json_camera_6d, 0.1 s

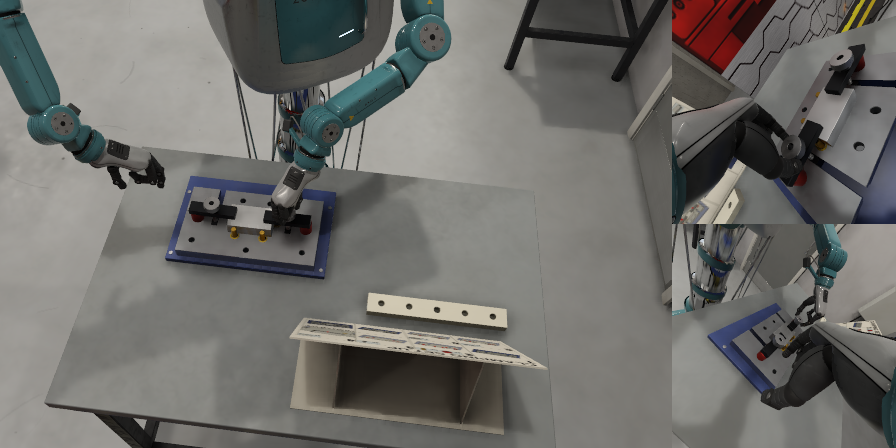R -403 -83 1226, -3 54 84, 100 -2 6, 41, tips 15 8 124, 15 85 125, 6 43 74. L -104 -22 1290, -4 54 84, 53 -70 48, 22, tips 14 -19 124, 15 -67 126, 7 -45 62. Base. Camera 1180, 4 -54 -84
{"right": {"position": [-0.403, -0.083, 1.226], "rotation": [-0.049, -0.839, 0.541, 0.998, -0.022, 0.056], "gripper": 0.041, "thumb": [0.015, 0.008, 0.124], "index": [0.015, 0.085, 0.125], "middle": [0.006, 0.043, 0.074]}, "left": {"position": [-0.104, -0.022, 1.290], "rotation": [-0.845, -0.467, 0.260, 0.533, -0.699, 0.477], "gripper": 0.022, "thumb": [0.014, -0.019, 0.124], "index": [0.015, -0.067, 0.126], "middle": [0.007, -0.045, 0.062]}, "base": [0.000, 0.000, 0.000]}

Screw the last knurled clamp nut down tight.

{"right": {"position": [-0.403, -0.083, 1.225], "rotation": [-0.049, -0.839, 0.541, 0.998, -0.022, 0.056], "gripper": 0.041, "thumb": [0.015, 0.009, 0.124], "index": [0.015, 0.085, 0.125], "middle": [0.006, 0.044, 0.074]}, "left": {"position": [-0.103, -0.022, 1.290], "rotation": [-0.846, -0.466, 0.259, 0.532, -0.700, 0.476], "gripper": 0.026, "thumb": [0.013, -0.015, 0.124], "index": [0.015, -0.072, 0.126], "middle": [0.007, -0.045, 0.063]}, "base": [0.000, 0.000, 0.000]}
